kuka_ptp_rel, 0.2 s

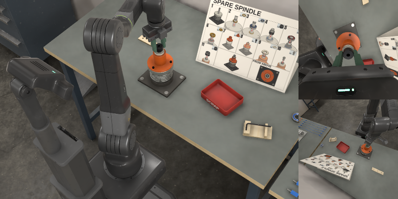R joints -26 17 87 0 76 132, 464 127 206, 0 0 -100, 96 -28 0, 33. Torso joints 421. Base. Camera -405 -671 1349, 43 45 -78, 64 -77 -9

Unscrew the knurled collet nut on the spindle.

PTP_REL {A1 -0.01, A2 -0.09, A3 0.10, A4 -0.04, A5 -0.11, A6 -25.56}
GRIP(1.1)
